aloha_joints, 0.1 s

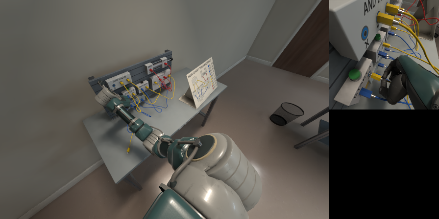R joints 35 8 -5 84 -22 -100 103, 652 -280 919, 47 10 -88, -15 -97 -18, 0, tips 17 37 106, 19 52 108, 7 43 70, -10 41 62, -22 40 56. Torso joints 731. Base. Head -51 48. Camera 103 -64 1451, 42 -52 -74, -78 -63 0
[0.619, 0.144, -0.092, 1.464, -0.378, -1.748, 1.803, 0.00, 0.017, 0.037, 0.106, 0.019, 0.052, 0.108, 0.007, 0.043, 0.070, -0.010, 0.041, 0.062, -0.022, 0.040, 0.056, 0.731, 0.000, 0.000, 0.000, -0.889, 0.836]

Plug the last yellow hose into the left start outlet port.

[0.644, 0.138, -0.094, 1.424, -0.381, -1.732, 1.808, 0.00, 0.019, 0.046, 0.101, 0.021, 0.043, 0.102, 0.007, 0.043, 0.069, -0.010, 0.041, 0.060, -0.021, 0.040, 0.056, 0.731, 0.000, 0.000, 0.000, -0.890, 0.836]
